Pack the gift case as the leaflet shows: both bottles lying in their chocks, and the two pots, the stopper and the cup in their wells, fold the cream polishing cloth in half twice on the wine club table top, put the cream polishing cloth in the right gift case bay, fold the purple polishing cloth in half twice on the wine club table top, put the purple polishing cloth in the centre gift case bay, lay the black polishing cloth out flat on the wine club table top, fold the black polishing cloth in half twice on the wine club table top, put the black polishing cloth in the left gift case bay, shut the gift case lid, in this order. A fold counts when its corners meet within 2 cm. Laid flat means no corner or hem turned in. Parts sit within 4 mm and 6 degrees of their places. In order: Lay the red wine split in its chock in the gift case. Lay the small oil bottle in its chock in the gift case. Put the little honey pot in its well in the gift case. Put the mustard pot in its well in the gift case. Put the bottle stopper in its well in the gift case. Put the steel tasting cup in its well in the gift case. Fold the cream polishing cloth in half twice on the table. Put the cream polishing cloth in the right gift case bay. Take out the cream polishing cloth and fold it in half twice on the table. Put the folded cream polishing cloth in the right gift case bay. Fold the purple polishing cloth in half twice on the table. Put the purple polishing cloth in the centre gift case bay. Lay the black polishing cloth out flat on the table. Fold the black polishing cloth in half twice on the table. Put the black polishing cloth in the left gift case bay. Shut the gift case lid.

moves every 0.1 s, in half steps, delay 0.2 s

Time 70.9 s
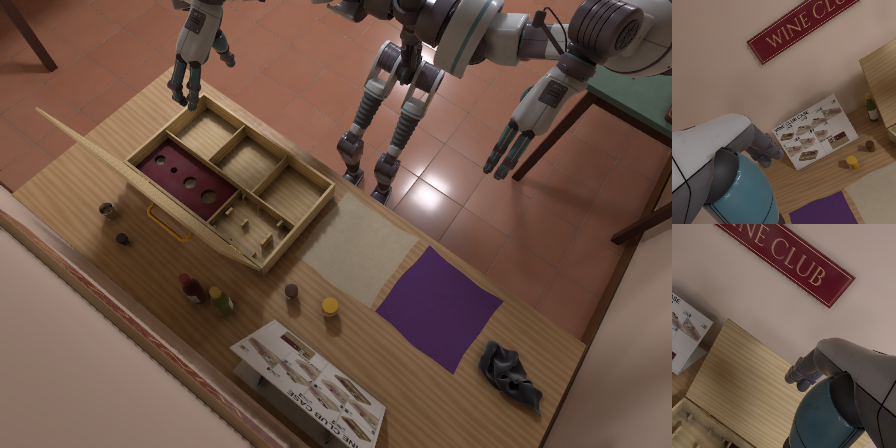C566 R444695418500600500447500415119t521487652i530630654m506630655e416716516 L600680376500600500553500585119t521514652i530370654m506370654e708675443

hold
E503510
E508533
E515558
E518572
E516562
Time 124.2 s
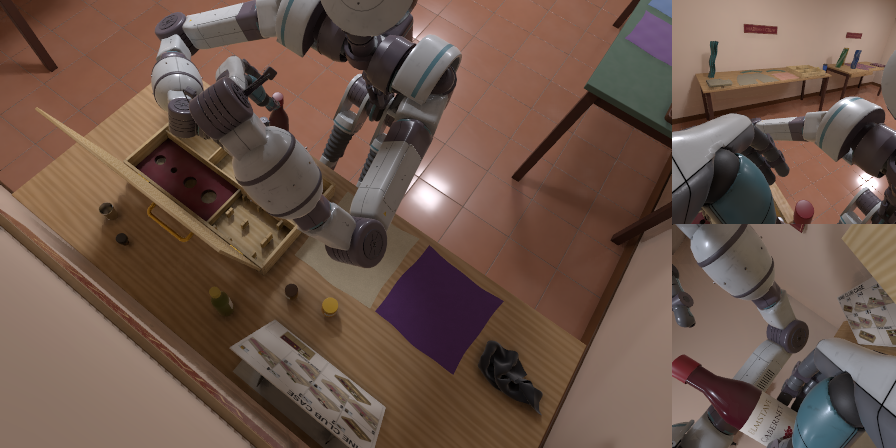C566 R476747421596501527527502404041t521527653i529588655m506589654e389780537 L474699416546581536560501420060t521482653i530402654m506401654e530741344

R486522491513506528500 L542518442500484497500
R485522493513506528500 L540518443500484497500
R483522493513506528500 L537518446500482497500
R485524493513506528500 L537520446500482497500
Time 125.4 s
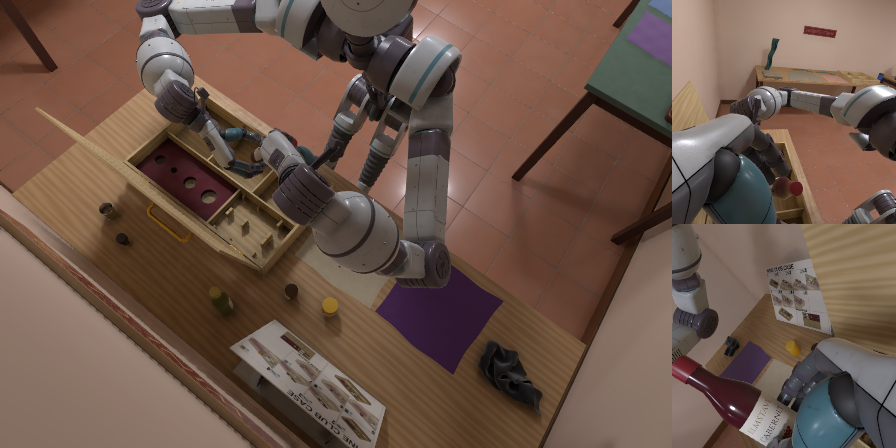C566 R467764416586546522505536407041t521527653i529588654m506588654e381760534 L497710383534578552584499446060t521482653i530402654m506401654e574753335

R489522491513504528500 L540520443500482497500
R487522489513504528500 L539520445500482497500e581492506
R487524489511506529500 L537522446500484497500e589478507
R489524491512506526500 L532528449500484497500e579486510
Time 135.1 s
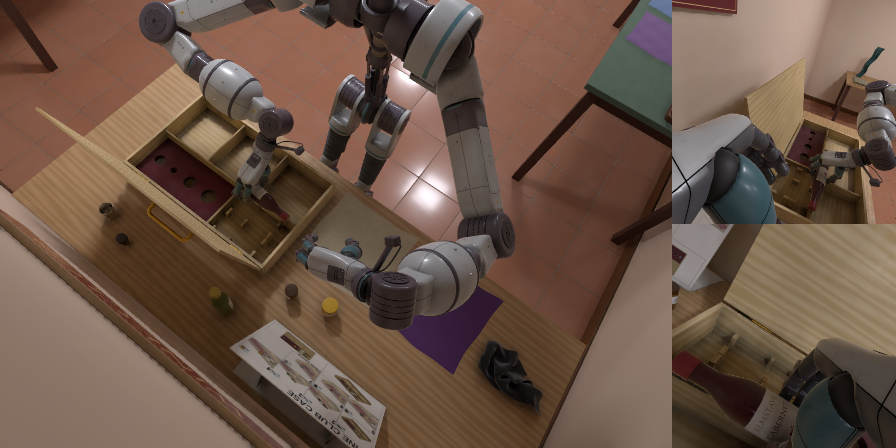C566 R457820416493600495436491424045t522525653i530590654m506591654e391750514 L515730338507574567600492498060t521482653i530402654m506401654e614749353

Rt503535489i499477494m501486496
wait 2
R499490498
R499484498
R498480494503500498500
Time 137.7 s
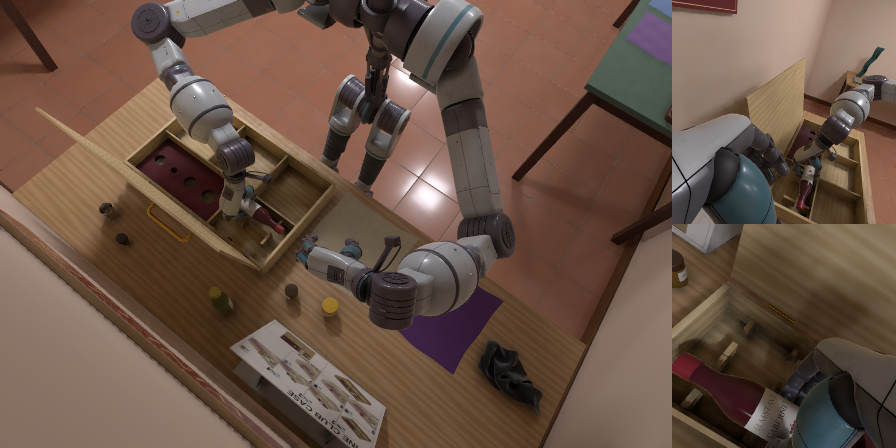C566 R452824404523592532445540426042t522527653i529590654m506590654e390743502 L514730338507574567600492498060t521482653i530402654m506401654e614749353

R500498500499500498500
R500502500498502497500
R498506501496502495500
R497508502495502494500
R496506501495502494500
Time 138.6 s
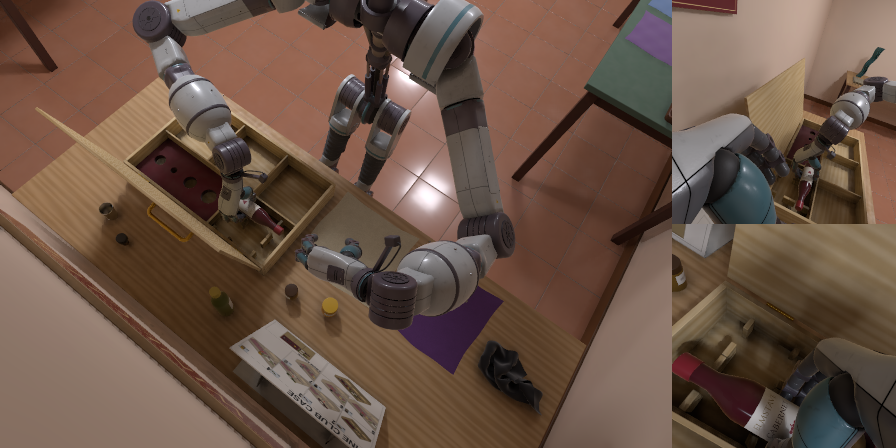C566 R451826405528592529446540426042t522527653i529590654m506590654e390744506 L514730338507574567600492498060t521482653i530402654m506401654e614749353

R497510500
R500510500
R502514499
R502512499
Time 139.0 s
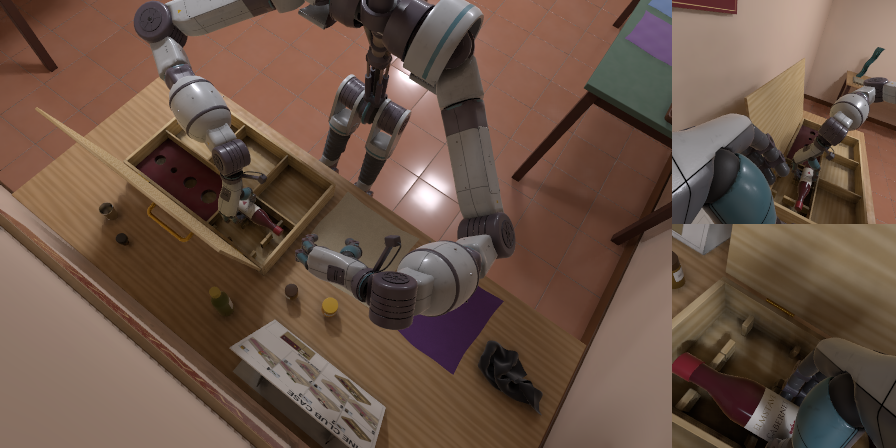C566 R450829405528592528446540426042t522527653i529590654m506590654e390745507 L514730338507574567600492498060t521482653i530402654m506401654e614749353

R502510499
R502508499t502535489m500486496e500498497
R500498500500500500500
R502494499
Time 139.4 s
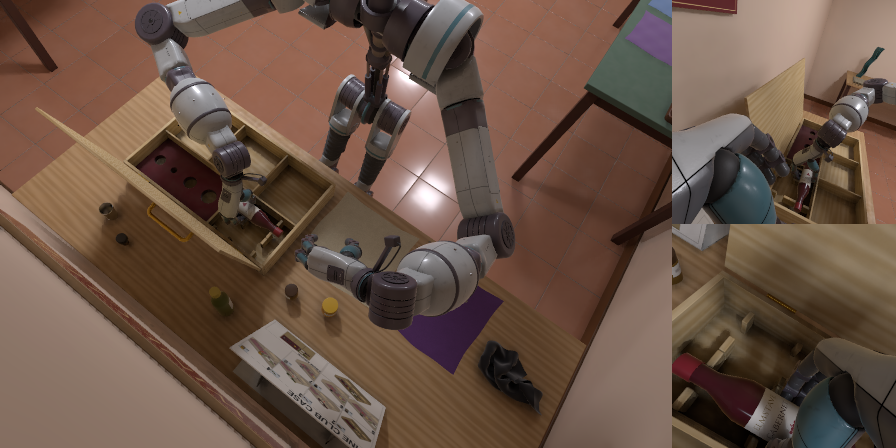C566 R450831405528592528446539426042t522527653i529590654m506590654e390747507 L514730338507574567600492498060t521482653i530402654m506401654e614749353

hold
hold
hold
hold
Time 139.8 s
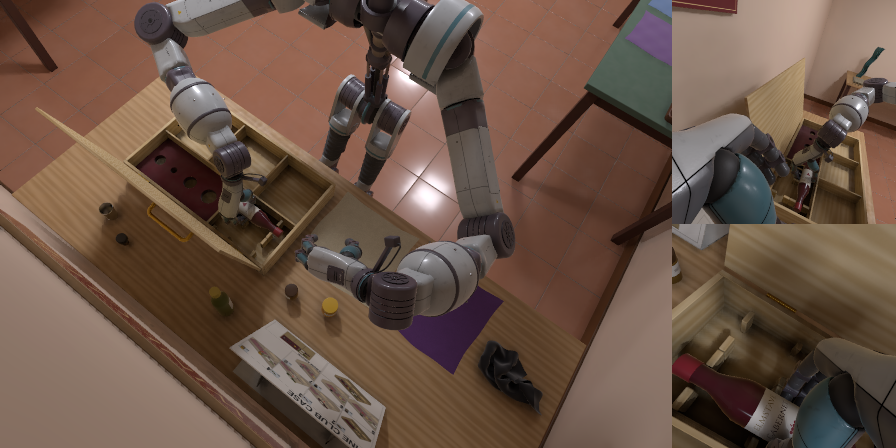C566 R450831405528592528445539426042t521527653i529590654m505590654e390746507 L514730338507574567600492498060t521482653i530402654m506401654e614749353

hold
R502498499
R503500500
R501502502
R500504500
R500506500
R502506499
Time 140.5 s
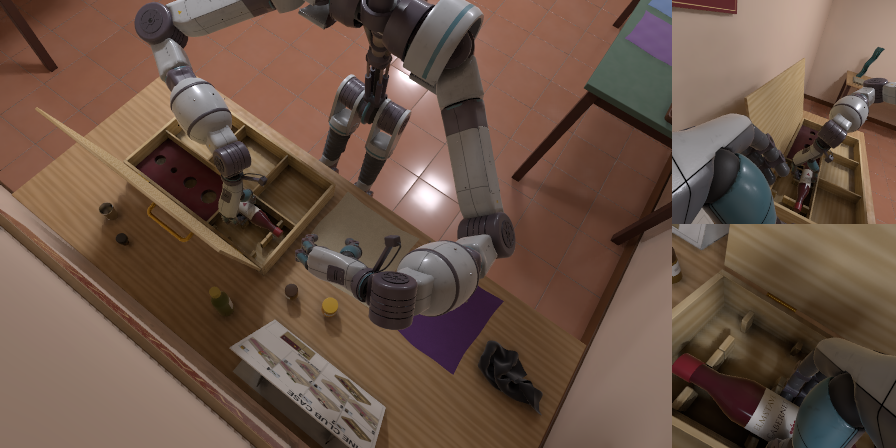C566 R450832405528592528445539426042t521527653i529590654m505590654e390746507 L514730338507574567600492498060t521482653i530402654m506401654e614749353

R502504499
R503504498
hold
R503504500
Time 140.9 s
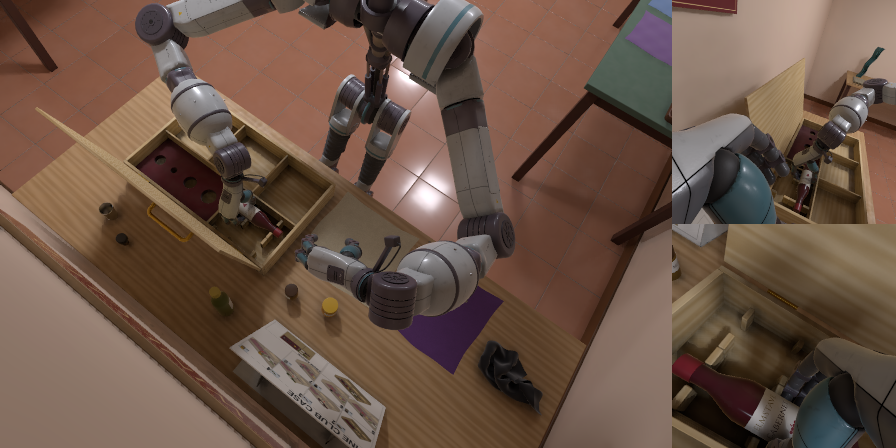C566 R450833405528592528445539426042t521527653i529590654m505590654e391747507 L514730338507574567600492498060t521482653i530402654m506401654e614749353

R502504499
R502506499t501535489
R503504498
R503504498
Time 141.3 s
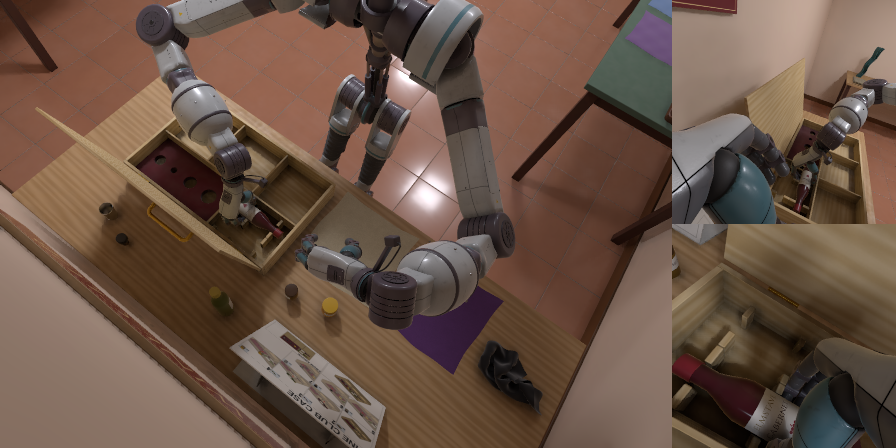C566 R450834405528592528445539426042t521527653i528590654m505590654e391748507 L514730338507574567600492498060t521482653i530402654m506401654e614749353

R502504499
hold
R502498499
hold
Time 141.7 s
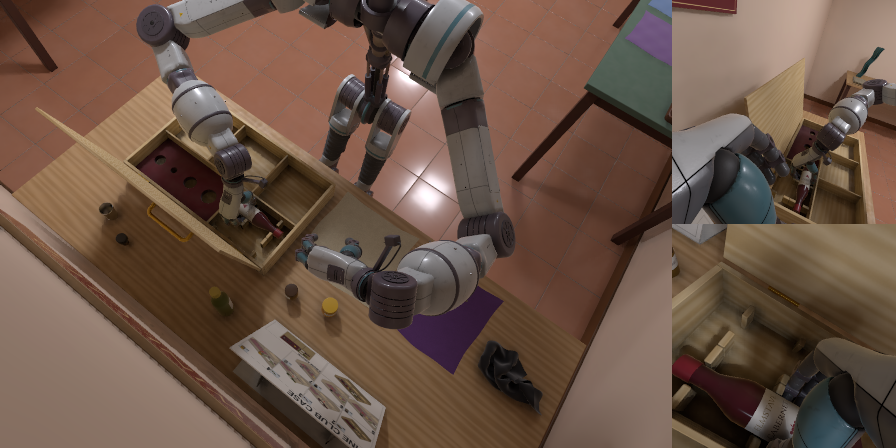C566 R450835405528592528445539426042t521527653i528590654m505590654e391748507 L514730338507574567600492498060t521482653i530402654m506401654e614749353

hold
hold
hold
hold
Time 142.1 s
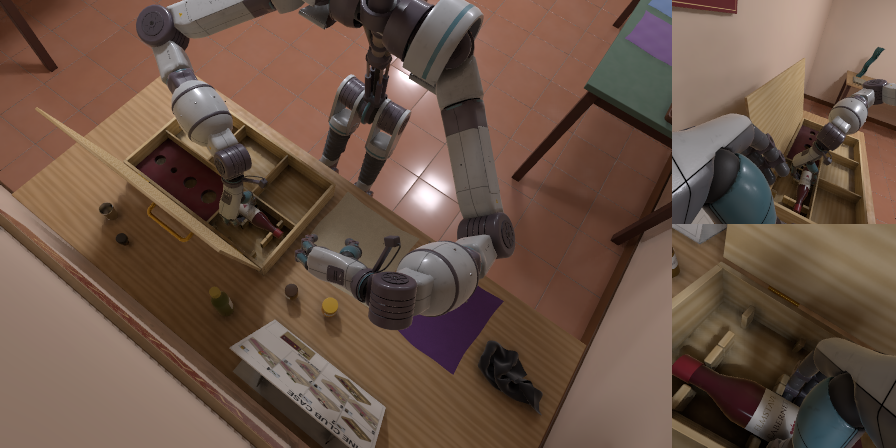C566 R450835405528592528445539426042t521527653i528590654m505590654e391748507 L514730338507574567600492498060t521482653i530402654m506401654e614749353

R500498500500500500500
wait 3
R502500499t501521495i501485497m500491498
Rt500504500i500497500m500498500
Rt500499500i500501500m500501500
hold
Rt500501500i500501500m500501500
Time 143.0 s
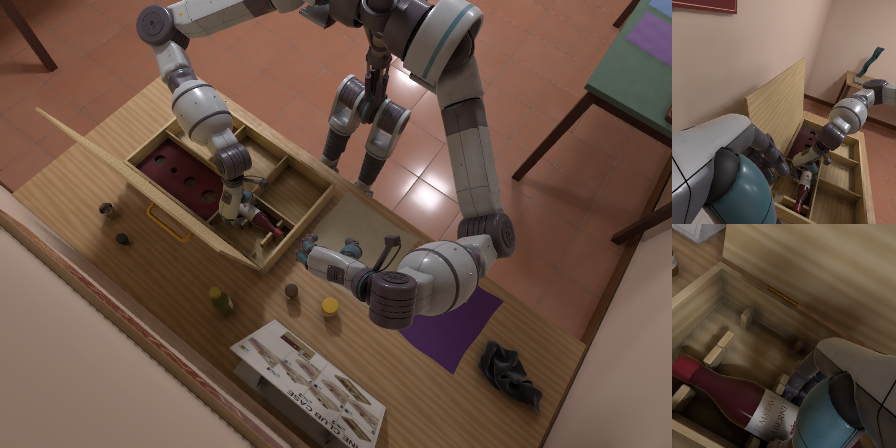C566 R450835405528592528445539426045t521525653i529590655m505590654e391748507 L514730338507574567600492498060t521482653i530402654m506401654e614749353

Rt500500499i500501500m500501500
Rt500498500i500504500m500504500
R500500497500498500500t500497500i500505500m500505500
R500502497t500496500i501506500m500504500
R500502497
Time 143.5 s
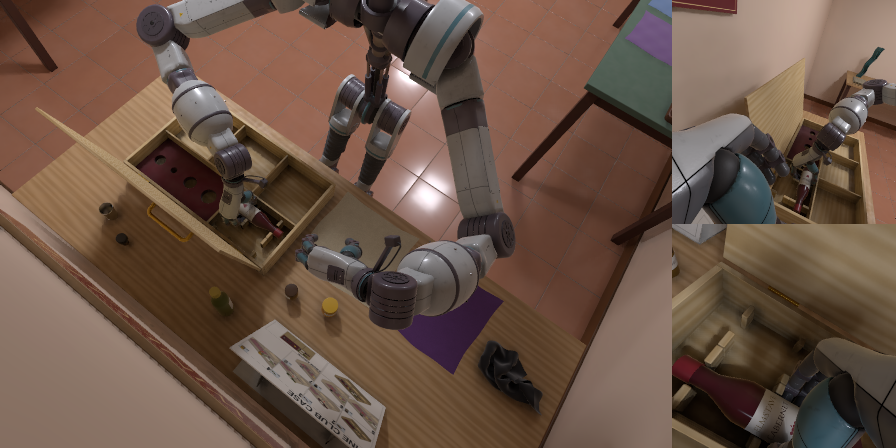C566 R450835405528592528445539426048t521524653i528592654m505593654e391748507 L514730338507574567600492498060t521482653i530402654m506401654e614749353

Rt500497499i501505500m500502500
Rt500497500i501506500
Rt500497500m500503500
Rt500497500
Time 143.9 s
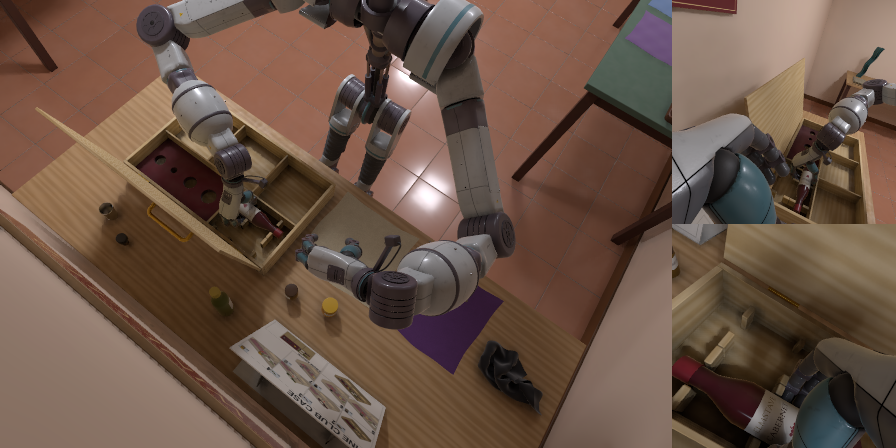C566 R450834405528592528445539426052t521522652i528594654m505595654e391748507 L514730338507574567600492498060t521482653i530402654m506401654e614749353

Rt501497501i502504501m501502501
R500498497502498499500t501501501i502501501m501501501
R496490495t501506500i502497500m501499500
R493478490t501511499i501493499m500497500
R491462487t500498500i501500500m500498500
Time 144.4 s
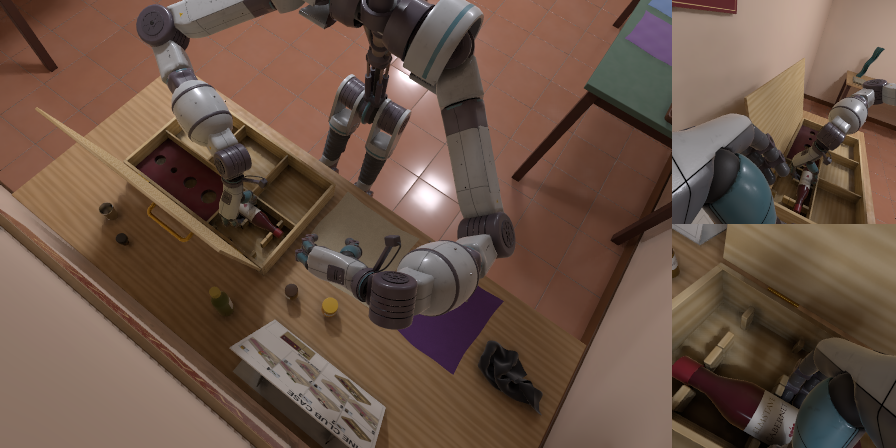C566 R450834405528592528445539426053t521522653i529595654m506596654e391748507 L514730338507574567600492498060t521482653i530402654m506401654e614749353

R489456488t500495501i501503501m500500501
R485456493i501506501
R486456498
R491454504t500497500i500503500m500503500e490472507
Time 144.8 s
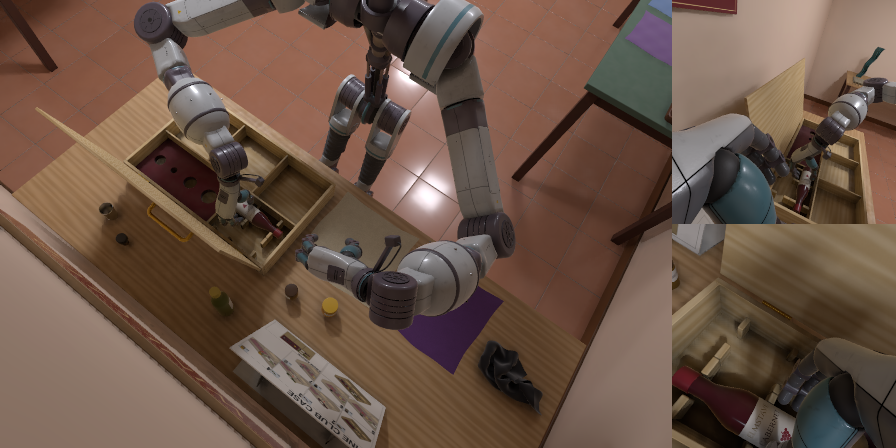C566 R448828403528592528446539426050t521524653i530593654m506595654e390745506 L515730338507574567600492498060t521482653i530402654m506401654e614749353

R494454509t500498500i499501500m500502500
R494454512t500496500i499503500m500504500
R492454513t500499500i500501500m500501500
R492452513t500496500i500504500m500504500
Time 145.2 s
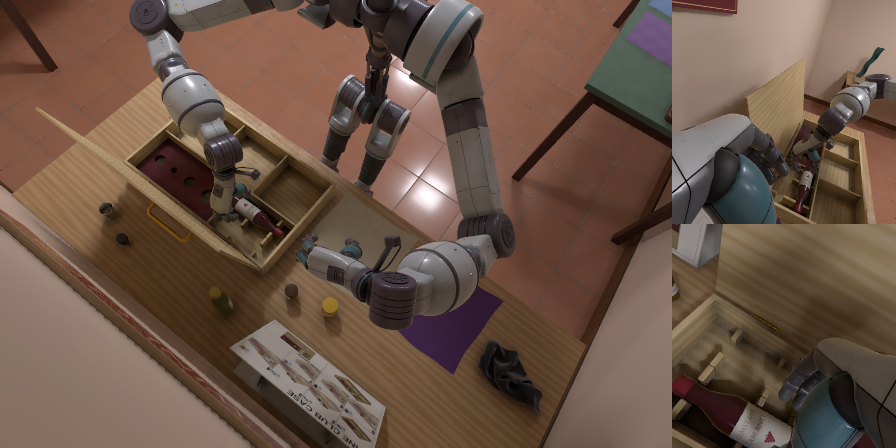C566 R446819403528592528446539426058t521519654i530597655m506597655e388740508 L514730338507574567600492498060t521482653i530402654m506401654e614749353

R493456510t500498500i500501500m500501500
R496470508t500495500i500504500m500504500
R499482506
hold
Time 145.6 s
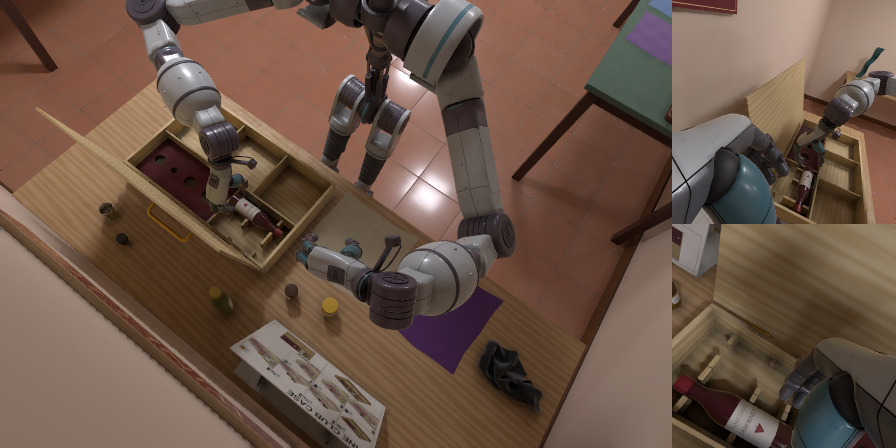C566 R445809406528592528446539426064t521516654i530600655m506600655e387736511 L515730338507574567600492498060t521482653i530402654m506401654e614749353

hold
hold
L485512493498502501500
L469524488495502504500m500501500
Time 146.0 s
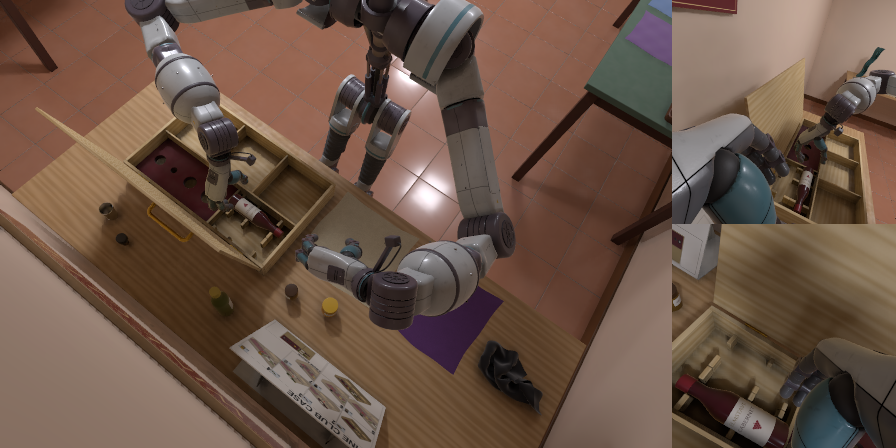C566 R445807407528592528446540426069t521513654i530603655m506603655e386735512 L515730338507574567600492498060t521482653i530402654m506401654e614749353

L453538482492504506500
L445544478490506507500t500499500i500501500
L439550477490506507500m500501500
L439552477489506505500m500501500
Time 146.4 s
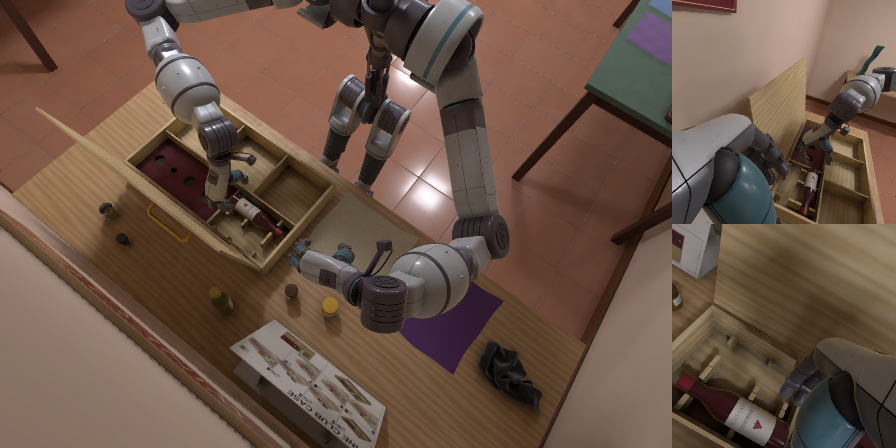C566 R445807407528592529446540426069t521513654i530603655m506603655e386735512 L509734336507576564600494497060t521482653i530402654m506402654e610751353

L439550477487504507500t500496500i500502500
L441548476489504508500t500499500i500501500m500501500
L444550477489506508500t500497500i500502500m500501500
R500500500 L441552476490506507500t501494499i500504500m500503500
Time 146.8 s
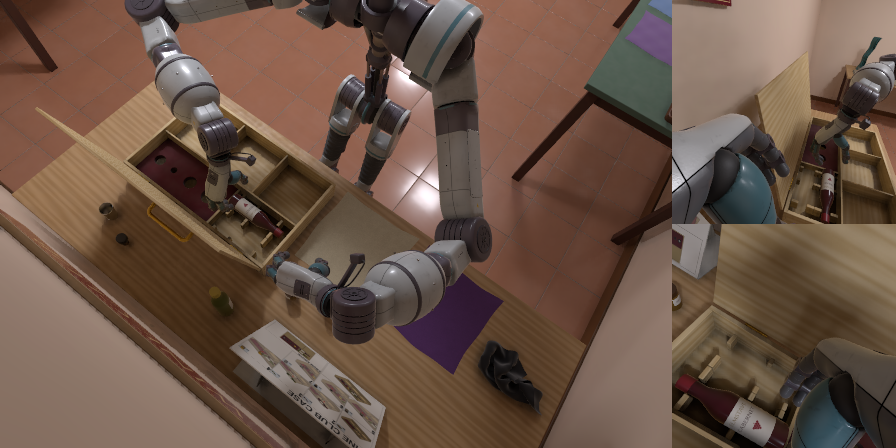C566 R445807406528592529446540426069t521513654i530603655m506603655e386735512 L497745331506581559600498493058t521481653i530403654m506403654e599754352

L440550475487504507500t501500500i500501500m500501500
L440550475487504507500t500501500m500501500
L442550478489506508500
L442550478489506508500i500500501
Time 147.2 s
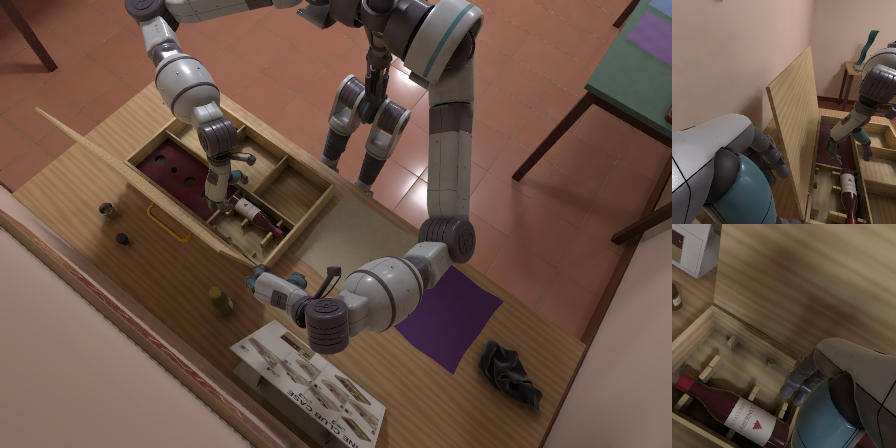C566 R445807406528592529446540426069t521513654i530603655m506603655e386735512 L484755325504585553599502489050t522476653i530406654m506405654e589756353

L443548480487504507500i500501500
L440546482489504505500i500501500
L437544489492504506500
L435542495
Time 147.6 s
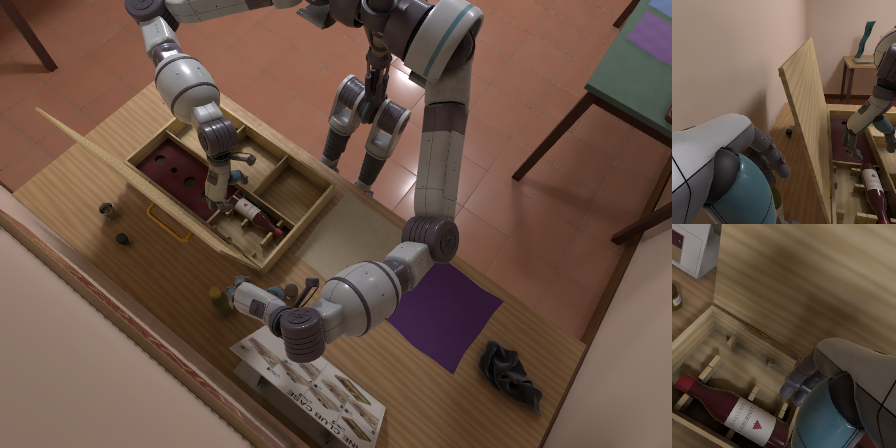C566 R445807406528592529446540426069t521513654i530603655m506603655e386735512 L472766320502589546599506484053t522479653i530405655m506405654e579757353

L435542505
L432542512
L430542516
L433540517
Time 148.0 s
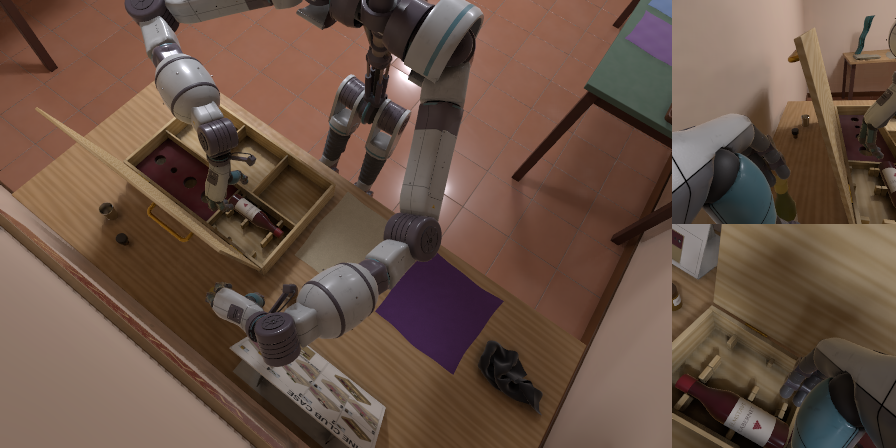C566 R445807406528592529446540426069t521513654i530603655m506603655e386735512 L459775319501590544598508482053t521479653i530406655m506405654e567757355

L447532512e463498507
L463522507e476496505
L482510503
hold
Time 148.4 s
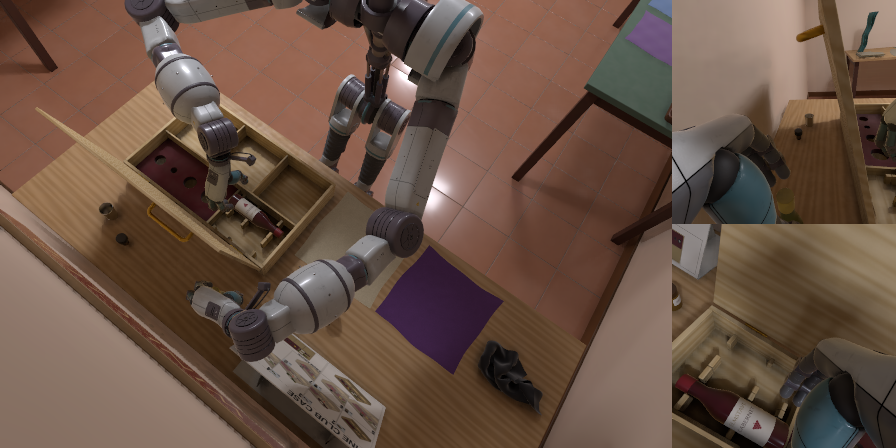C566 R445807407528592529446540426069t521513654i530603655m506603655e386735512 L446783322501590544598508482053t521479653i530406655m506405654e556757358

hold
hold
hold
hold
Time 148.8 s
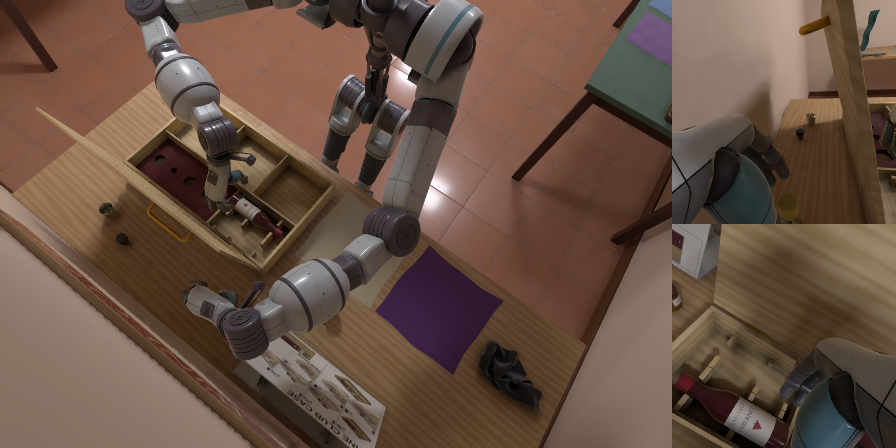C566 R445807406528592529446540426069t521513654i530603655m506603655e386735512 L444784322500590543598508482053t521479653i530406655m506405654e555757358

L498508501t500499500m500501500
L497516502
L494526505
L491532504i500501500m500501500
L488536504
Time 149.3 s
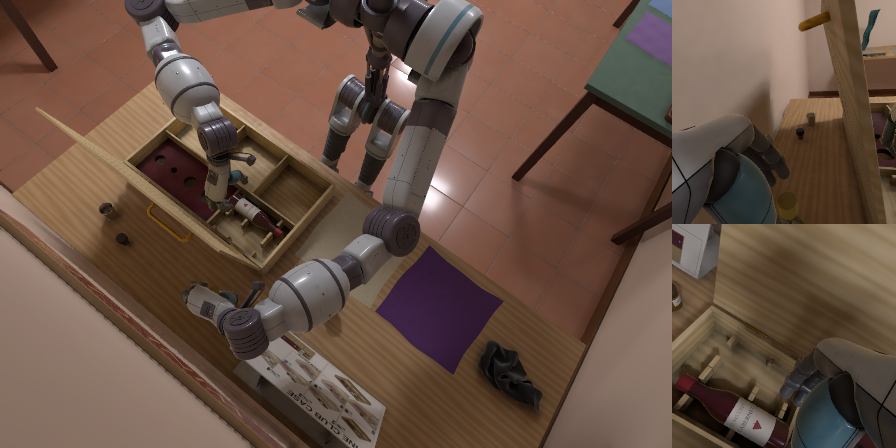C566 R445807406528592529446540426069t521513654i530603655m506603655e386735512 L443786323500590543598508482052t522478653i530406655m506406654e555758358

L488534504
L491526504
L495518504
L498508501
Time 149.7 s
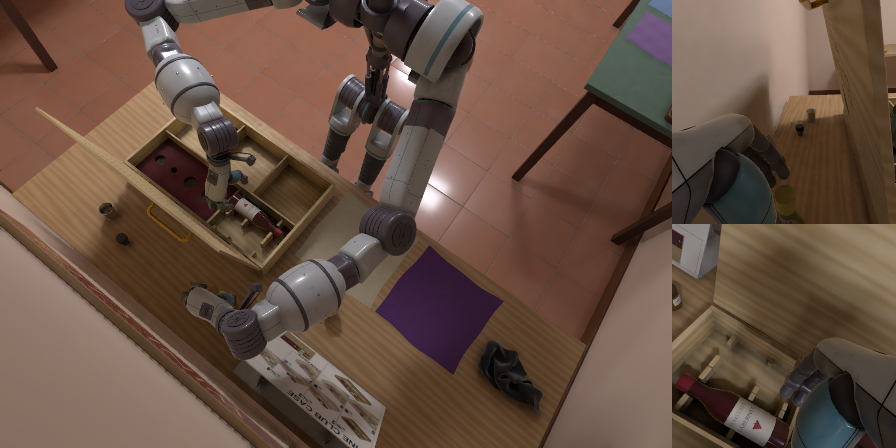C566 R445807406528592529446540426069t521513654i530603655m506603655e386735512 L441792324500590544598508482051t522478653i530407655m506407654e553760360

hold
hold
hold
Lt500499500i500502500m500501500
Lt500495500i500505500m500505500
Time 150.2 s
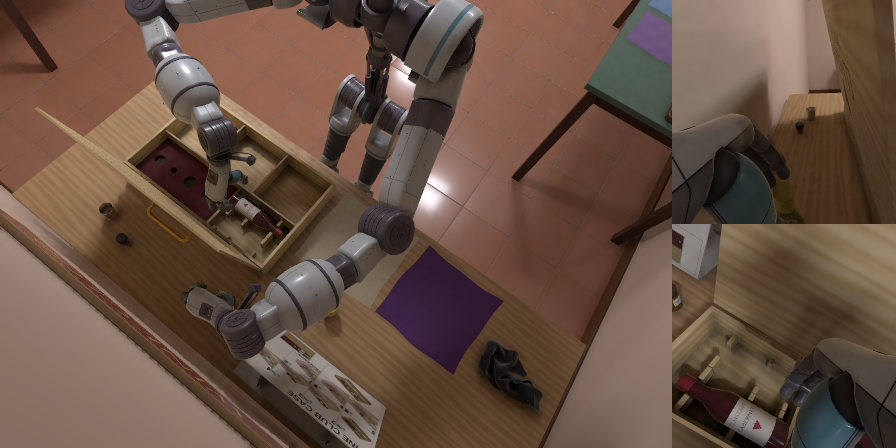C566 R445807406528592529446540426069t521513654i530603655m506603655e386735512 L440795324500590543598508482051t522478653i530407655m506407654e552761361

hold
Lt500495500i500505500m500505500
Lt500496500i500505500m500505500
Lt500496500
Lt500496500m500503500
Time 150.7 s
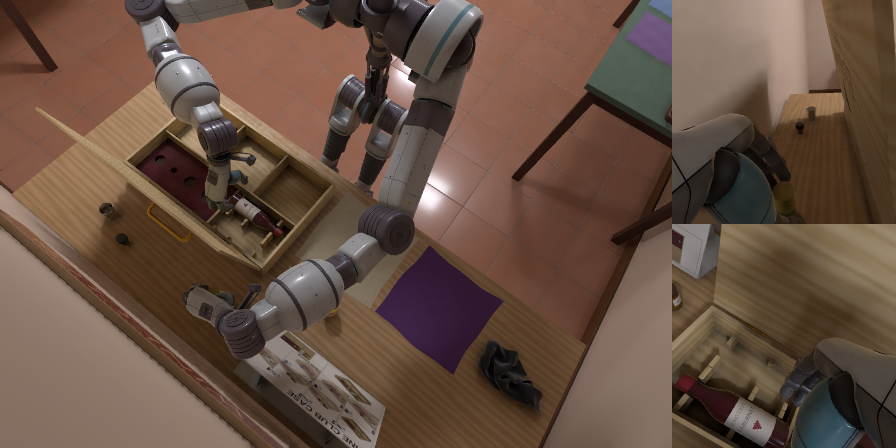C566 R445807406528592529446540426069t521513654i530603655m506603655e386735512 L440795324500590543598508482041t522473653i530413655m506412654e552761361

Li500502500m500501500
Lt500490498i500507498m500503499
Lt499498500i500503500m500503500
Lt499496500i500504500m500504500
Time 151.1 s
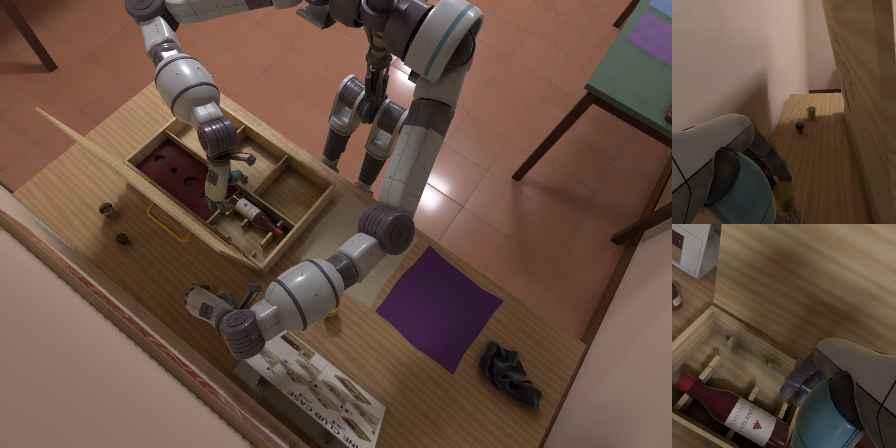C566 R445807406528592529446540426069t521513654i530603655m506603655e386735512 L440795324500590543598508482033t522469653i530416655m506416654e552761361

Lt500503501i500497501m500504501
Lm500504500
Lt500503500m500505500
Lm500505500
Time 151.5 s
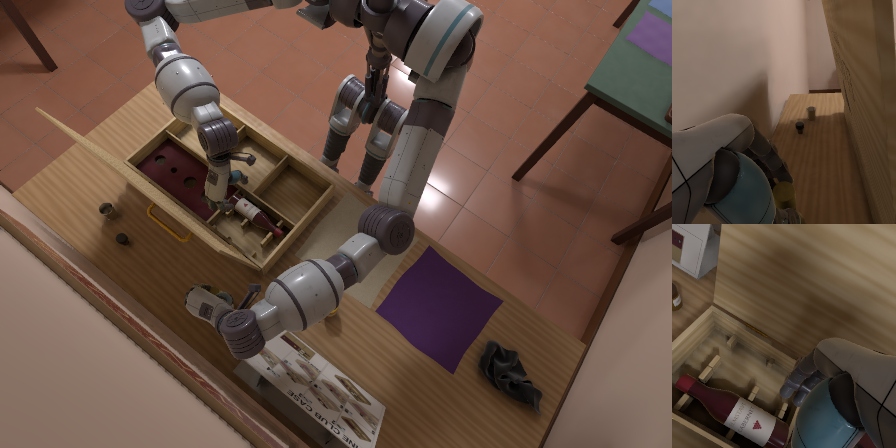C566 R445807406528592529446540426069t521513654i530603655m506603655e386735512 L440795324500590543598508482026t521466653i530419654m506420655e552761361

Li500499500m500505500
Lm500505500
Lt501486497i500508498m500503498
Lt503473492i500517495m500506496
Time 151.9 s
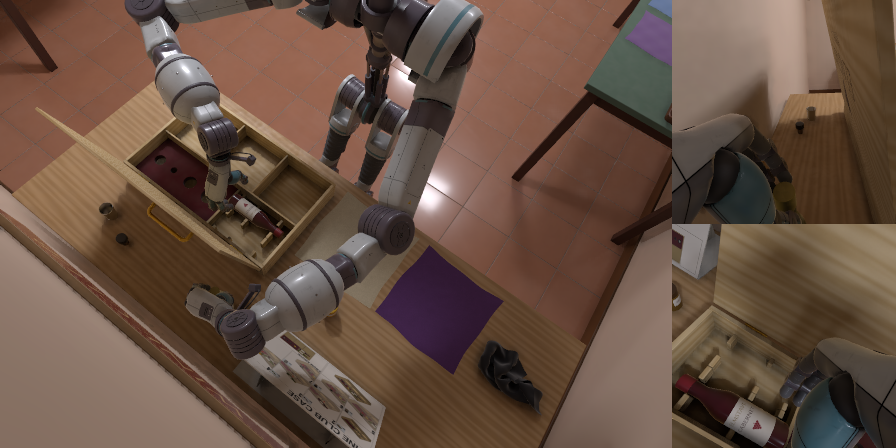C566 R445807406528592529446540426069t521513654i530603655m506603655e386735512 L440795324500590543598508482027t521468653i530417655m506426655e552761361

Lt503471491i499518494m500506496
L500490500t501483495i499511497
L502480499t502480494i499514496m501509497
L503470498t503478492i500516495m501509496
